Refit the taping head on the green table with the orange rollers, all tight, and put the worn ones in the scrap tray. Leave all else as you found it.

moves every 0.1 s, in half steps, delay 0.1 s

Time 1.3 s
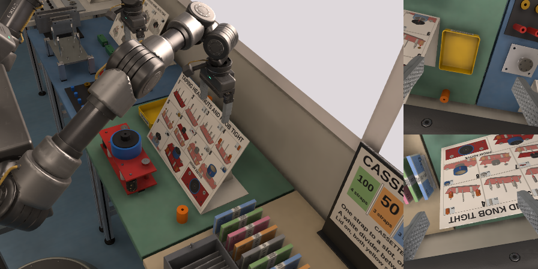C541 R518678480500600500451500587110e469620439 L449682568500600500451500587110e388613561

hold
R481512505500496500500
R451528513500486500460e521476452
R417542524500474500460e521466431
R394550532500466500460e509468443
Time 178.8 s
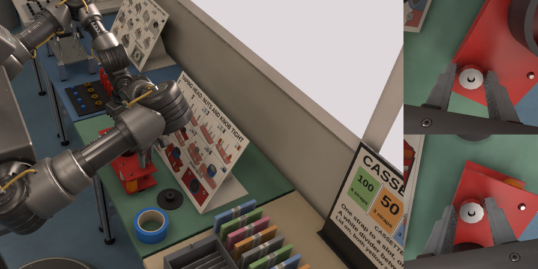C541 R466742487498600500476500403036e484641436 L443743528500600500449500414036e406641566

R500498500501364498500 L500498500500364500500
R500500500502366501500e480474507 L500500500500366500500e499510506
R500500500502364501500 L500500500500364500500
R500500500502364501500 L500500500500364500500
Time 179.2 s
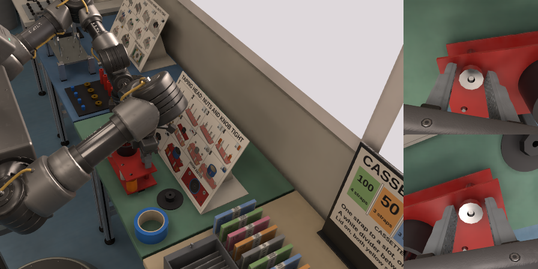C541 R466742487498600500569501428036e481636437 L443743528500600500547500411036e406643568

R500498500503366499500 L498500499502366501500
R500500500503364499500e479476509 L500500500502364501500e501508503
R500500500503364499500e489486503 L500500500500364500500
R498500499502366501500 L500500500500366500500
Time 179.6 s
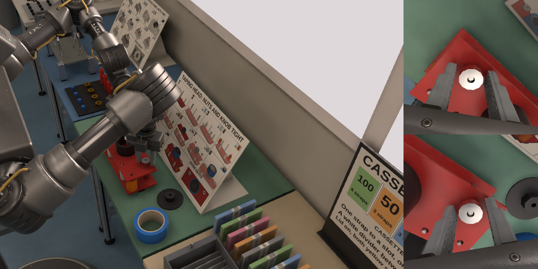C541 R466742487499600500600501509036e477632439 L442742528500600500598500480036e406646569

R498500499502364501500e501500498 L498500499500364500500
R500498500502364501500e500498500 L500500500502364501500
R500498500503364499500e504504498 L500500500502364501500
R500500500503364499500e500500500 L501498498500364500500
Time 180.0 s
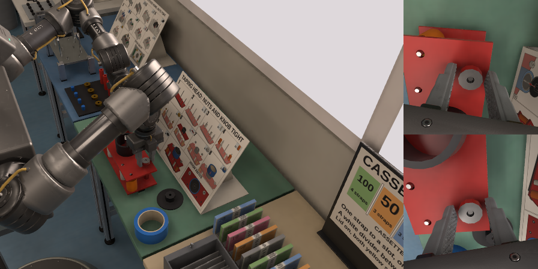C541 R466742487498600500556501583036e477632439 L442742528499600500577500564036e406648570

R499502497503364499500 L501500498500364500500
R500500500500366500500 L500500500500366500500e501508503
R500498500500372500500 L500500500500372500500
R500498500500414500500 L498500499500414500500
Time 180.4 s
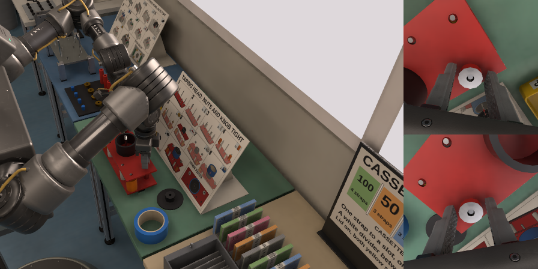C541 R466742487499600500481500598036e475630440 L442742528499600500509500600036e406650570

R498498499502460501500 L498500499500460500500
hold
hold
R500500500
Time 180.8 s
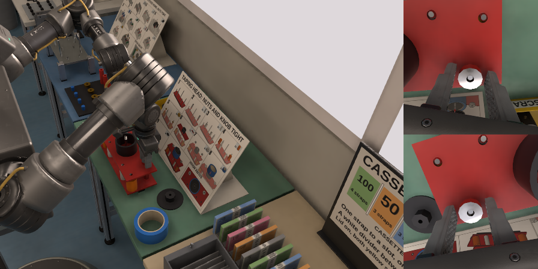C541 R466742487498600500454499589036e474629440 L442742528500600500481500598036e406651571

R500500500500526500464 L500500500500528500464
R500500500498574499500 L500500500500574500500
R500500500498614499500 L500500500500614500500e500488496
R500500500498630499500 L500498500500632500500
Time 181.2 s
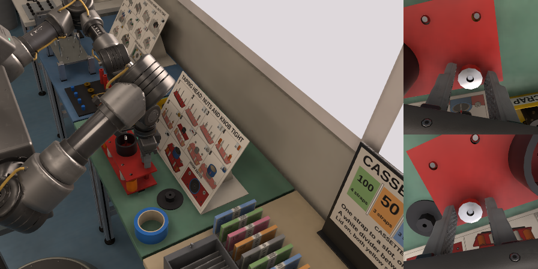C541 R466742487499600500482500598036e476631439 L442742528500600500511500599027e406650570

R502500501498632499500 L499498502500636500500
R500502500497630501500e519522490 L499498502500634500500e501486494
R500502500497632501500 L499498502500634500500
R499500502500632500500 L499500502500634500500
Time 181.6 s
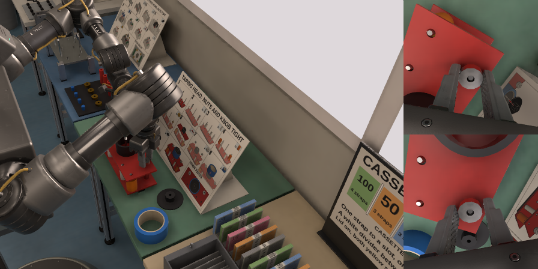C541 R466742486498600500572501570026e480635438 L442743528500600500589500545027e406648569

R499500502498632499500 L499500502500634500500e502488492
R499500502497634501500 L499500502500636500500
R499500502497634501500e515522495 L500500500500636500500
R501500503497632501500 L501500503500636500500
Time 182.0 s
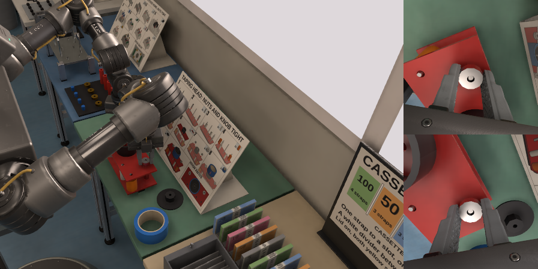C541 R466742486499600500599501490026e484640436 L442743528500600500591500459027e406646568

R501500503497634501500 L501500503500636500500e501484491
R501500503499632502500 L501500503500634500500
R502502501500632500500e513520494 L501500503500634500500
R502502501498632499500 L501500503500636500500
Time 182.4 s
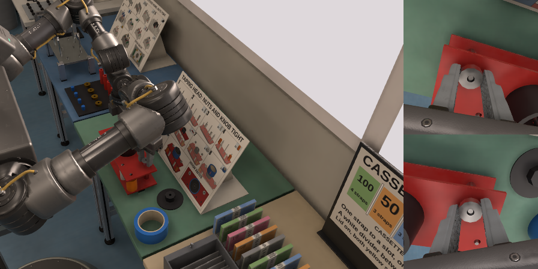C541 R466742486498600500564501423026e487645435 L442743528500600500535500407027e406643567

R502502501497632501500 L501500503500636500500e501484491
R502502501497634501500 L501500503500634500500
R502502501497634501500 L500500500500634500500
R502502501497634501500 L500500500500636500500
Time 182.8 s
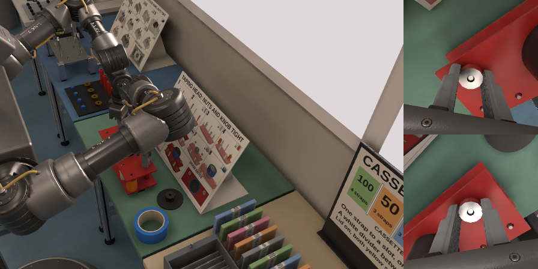C541 R465742487499600501482501402026e489650434 L442743528500600500450500413027e406641566

R502502501497632501500e502504501 L500500500499636502500e502484489
R502502501497632501500e495494504 L500500500499636502500
R503502499497632501500 L500500500500634500500
R501502498496634502500e499500502 L500500500500636500500
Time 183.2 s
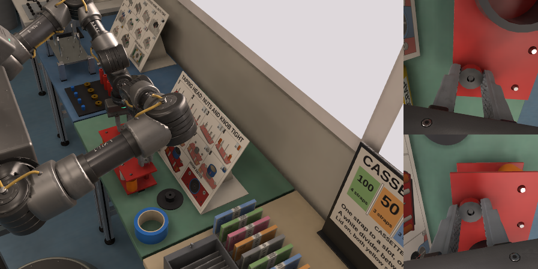C541 R466742487499600501408500460026e489651434 L442743528500600500400500496027e406638564

R501502498496634502500e499500502 L500500500500636500500
R501502498496634502500 L500500500500636500500
R501502498497608501515 L500500500502610501515
R500502500499562502510 L500498500502564501509
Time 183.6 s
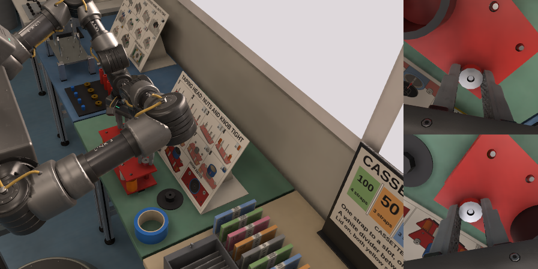C541 R466742487499600500406499535026e490652434 L442743528500600500426500567027e407636563

R500502500499498502500 L500498500500498500500
R500502500499432502500e495484501 L500500500500430500500e498502503
R500500500500386500500 L500500500500386500500
R498498499503366499500 L500500500500368500500
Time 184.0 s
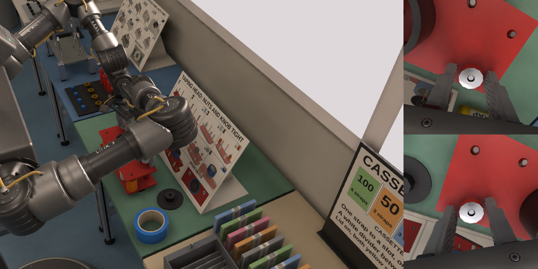C541 R466743487499600500401499514036e489651435 L442743528500600500413500550036e407637563

R498498499503364499500e490474501 L500500500500366500500e498512511
R500498500502366501500 L500500500500366500500
R500500500502364501500 L500500500500364500500
R500500500502364501500e486474504 L498500499500364500500e499512506
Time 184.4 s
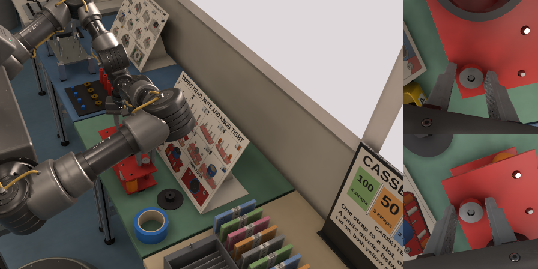C541 R466742487498600500427499432036e487646435 L442743528500600500407500464036e406639565

R500500500503364499500 L500500500500364500500
R500498500503364499500 L500498500502364501500
R498500499503366499500e484474507 L500500500502366501500e501510505
R500500500503364499500 L500500500502364501500
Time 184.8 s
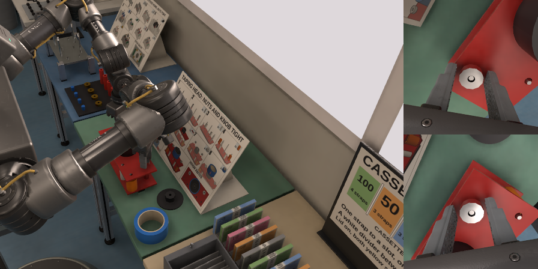C541 R466742487498600500497500400036e484641436 L442743528499600500460500409036e406642566

R501500498503364499500 L500500500501364498500
R501498498503366499500 L500500500501366498500
R498498499503366499500e479474509 L498500499500364500500e500510504
R500498500503366499500 L501500498500364500500
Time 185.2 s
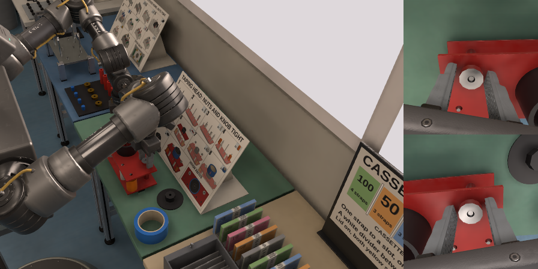C541 R466742487499600500583501444036e481637437 L442743528500600500556500417036e406644568

R500500500500364500500 L500500500502364501500
R500500500502364501500e478476510 L500500500502364501500e500512504
R499500502502364501500e488488505 L500500500500364500500
R500498500503364499500 L500500500500364500500
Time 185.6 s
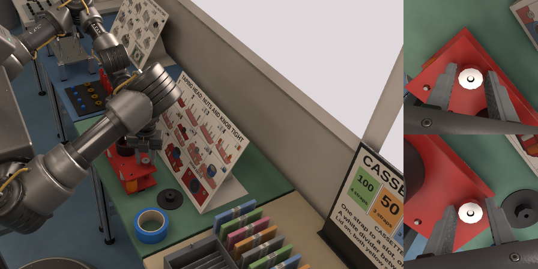C541 R466742487498600500595502530036e477632439 L442743528500600500600500493036e406646569

R498500499503366499500e500500500 L498500499500366500500
R501500498503366499500e500500500 L500500500500366500500
R500500500502366501500e505506499 L500500500502366501500
R500500500502362501500e503502499 L501500498502364501500
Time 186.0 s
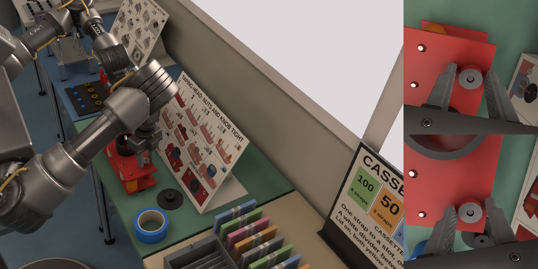C541 R466742487499600500547500588036e477632439 L442743528500600500576500564036e406649570

R500500500502364501500 L501500498500364500500
R500500500503366499500 L500500500500366500500e497506505
R498500499501392498500 L498500499500390500500
R498498499501438498500 L498500499500438500500
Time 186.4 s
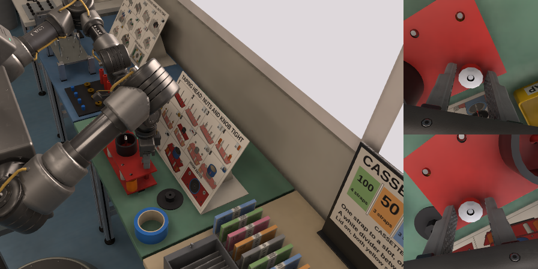C541 R466743487499600500454499589036e475630440 L442743528499600500490500600036e406650571

R500498500
L500500500
hold
R500500500499508502464 L500500500500508500464
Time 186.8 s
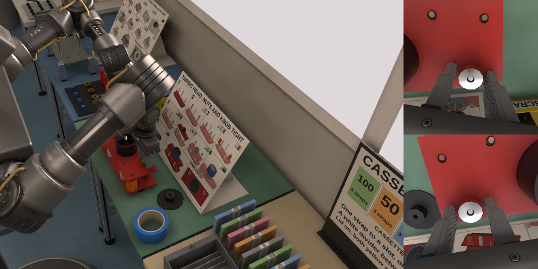C541 R466742487499600500446499584036e475630440 L442743528500600500481500598036e406651571

R498500499499550502500 L500500500500550500500
R498500499498596499500 L500500500500596500500
R500500500498628499500 L500500500500628500500e500488496
R500500500497634501500 L500500500500634500500
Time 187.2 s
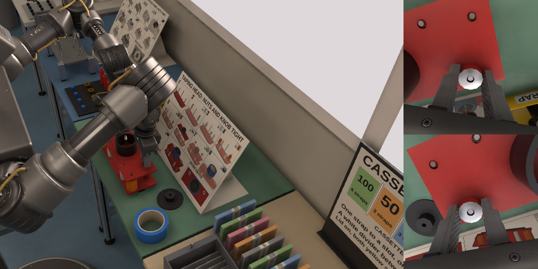C541 R466742487499600500483500599027e478632439 L442743528499600500521500598026e406650570

R499500502497634501500 L500500500500634500500
R499502502497634501500e517522494 L500500500500634500500e501486494
R499502502497634501500 L500498500500634500500
R499502502497634501500 L500498500500634500500
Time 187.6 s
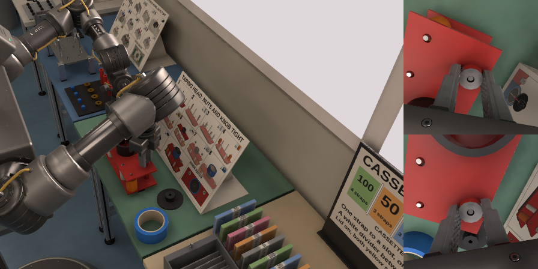C541 R466742487499600500566501575026e481637437 L442743528500600500589500545026e406647569

R500502500499634502500 L500498500500634500500e499486495
R500502500499636502500 L500498500500636500500
R500502500499634502500e515524495 L500498500500634500500
R500502500497636501500 L500500500499636502500
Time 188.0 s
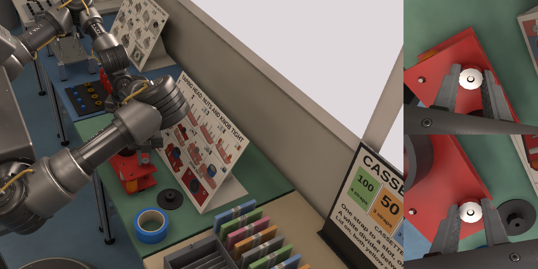C541 R466742486499600500600501496026e485642436 L442743528500600500591500459026e406645568

R500502500497636501500 L500500500499636502500e501484494
R500502500499634502500 L500500500500634500500
R500502500499636502500 L500500500500634500500
R500502500497636501500 L500500500500636500500e500486493
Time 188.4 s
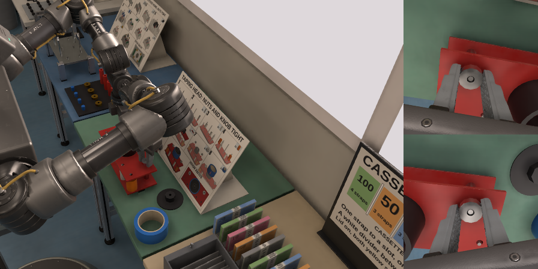C541 R466742487499600500559501419026e488647435 L442743528500600500525500403026e406643567

R502502501497634501500 L500500500500634500500
R502502501497636501500e507520500 L500500500500636500500
R500500500497634501500 L500500500499634502500
R500500500497634501500e499500502 L500500500499634502500
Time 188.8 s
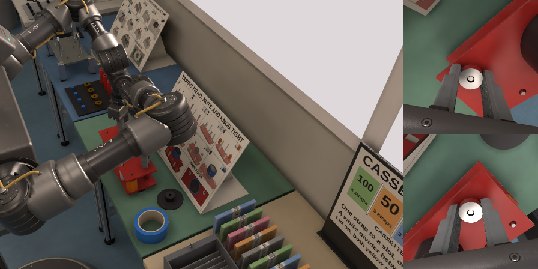C541 R466742487498600501474500403026e490651434 L442743528500600500440500420026e406641566

R500502500497634501500e498500503 L500500500499634502500
R500502500496634502500e495496504 L500500500500634500500
R500502500496634502500e498498503 L500500500500636500500e502484489
R500502500496634502500 L500500500499634502500
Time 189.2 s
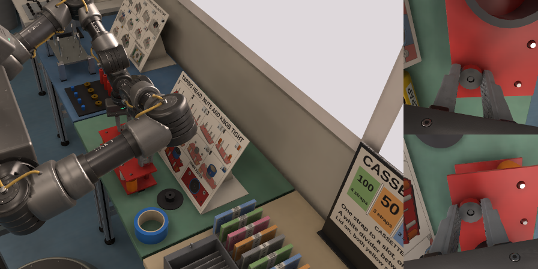C541 R466743487499600501409500460026e489651434 L442743528500600500400500496026e407638564

R500502500496636502500e504514500 L500500500499636502500
R500502500497628501515e500502500 L500500500499628502514
R500502500499588502510e495488501 L500500500500588500510
R500502500499536502500 L500500500500534500500
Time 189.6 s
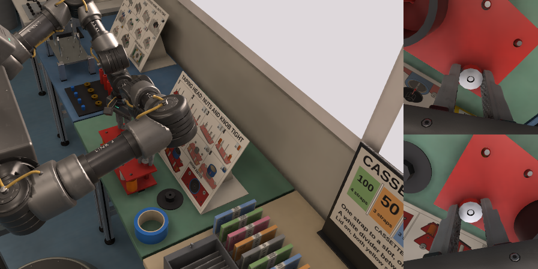C541 R466743487499600500409499542026e489651435 L442743528500600500432500573030e407636563

R500500500500464500500 L499500502502464501500
R500498500502406501500 L500500500501406503500e502508504
R500498500502372501500 L500500500500374500500
R500500500502364501500 L500498500500364500500e498508508
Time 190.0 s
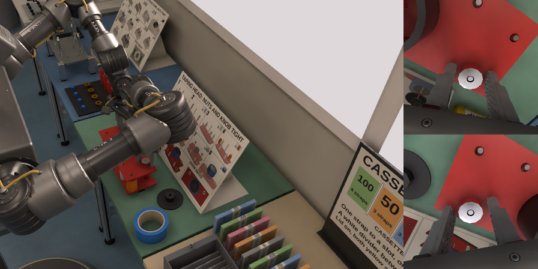C541 R466743487498600500400498503036e488648435 L442743528499600500408500540036e407638563

R500500500503364499500 L500500500500364500500
R500500500503364499500e486472504 L500500500500364500500
R498500499503366499500 L500500500501366498500
R500500500503364499500 L500498500501364498500e497506505
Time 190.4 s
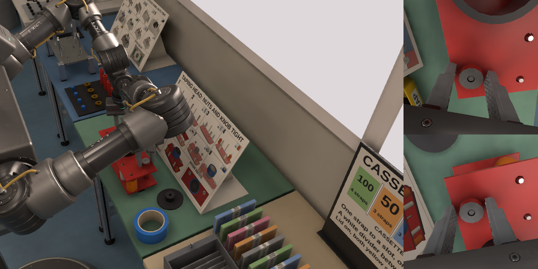C541 R466743487499600500427499432036e486643436 L442743528500600500407500464036e406640565

R498500499503364499500 L498500499500362500500
R501498498503364499500e482474508 L500500500500364500500
R501500498500364500500 L500500500500364500500
R502498501503364499500 L500500500500364500500
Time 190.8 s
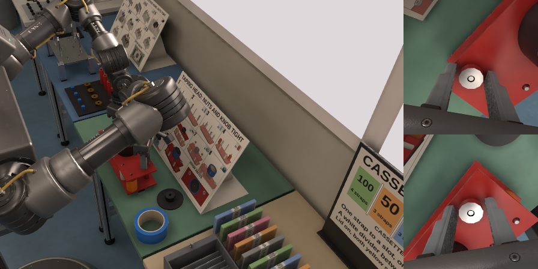C541 R466743487499600500508500400036e483639437 L442743528500600500470500405036e406642567

R499500502502364501500e479474509 L500500500500364500500e501512505
R499498502503366499500 L500500500502366501500
R498500499503364499500 L501500498502364501500
R499500497503366499500 L499500497500366500500e500512504
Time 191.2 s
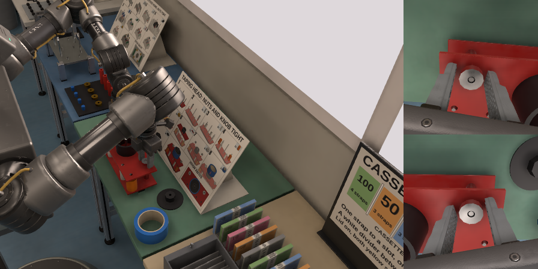C541 R466743487499600500589501454036e479634439 L442743528499600500565501424036e406645568

R501500498502366501500e492490502 L500500500500364500500
R500500500502366501500 L500500500500366500500
R500500500502364501500e503504499 L500500500500364500500
R500500500503364499500 L500500500500366500500
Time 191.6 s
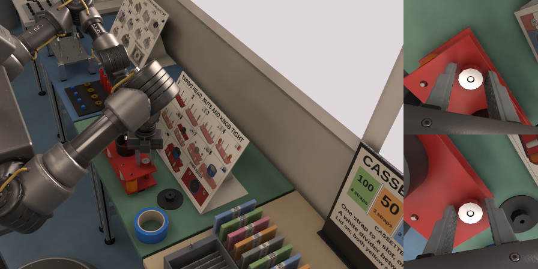C541 R466743487498600500595502530036e477632439 L442743528500600500600500492036e406647569

R500500500503364499500e504504498 L500500500502364501500e501508503
R500498500503364499500 L500500500502364501500
R498500499502366501500e505506499 L500500500502366501500
R500500500500366500500 L500500500500366500500
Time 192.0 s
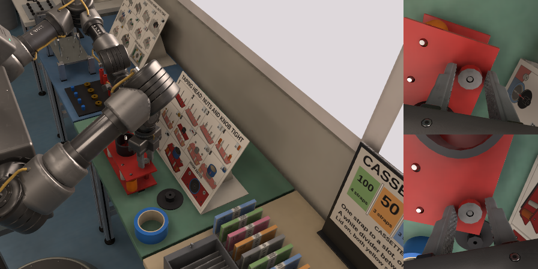C541 R466743487499600500526500597036e477632439 L442743528499600500560500580036e406649570

R500500500503364499500 L500500500500364500500e501510503
R500500500503372499500 L498500499500372500500
R500498500502414501500 L498498499500414500500
R500500500500462500500 L498498499500462500500
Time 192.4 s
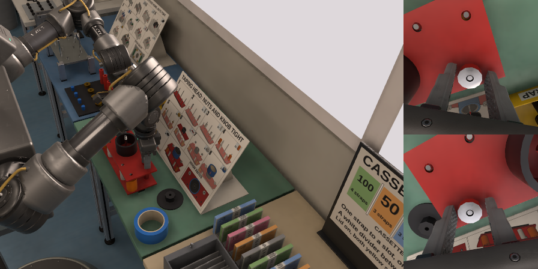C541 R466743487498600500449499586036e475630440 L442743528499600500485500599036e406651571

hold
hold
hold
R498498499500550500464 L500500500500550500464
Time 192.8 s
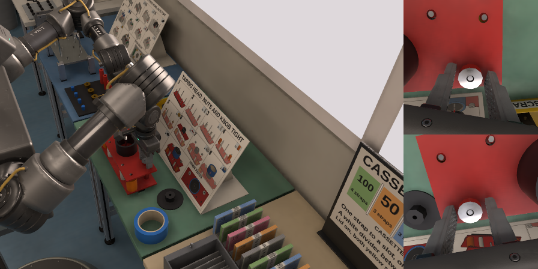C541 R466743487499600500446499584036e475630440 L442743528499600500481500598036e406651571

R498498499498600499500 L500500500500600500500e500488496
R501500498497632501500 L501500498500632500500
R500500500497634501500 L500500500500634500500
R500500500497636501500 L500500500500634500500e501486494
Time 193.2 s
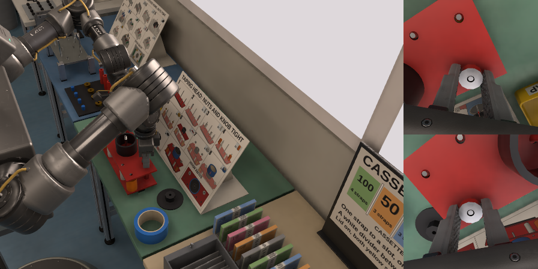C541 R466743487499600500505500600027e479634438 L442743528499600500542500591027e406650570

R500500500497634501500 L500500500500634500500
R500500500497634501500 L500502500500634500500
R499500502497636501500 L500502500500636500500e500488496
R499500502497636501500 L500502500500634500500
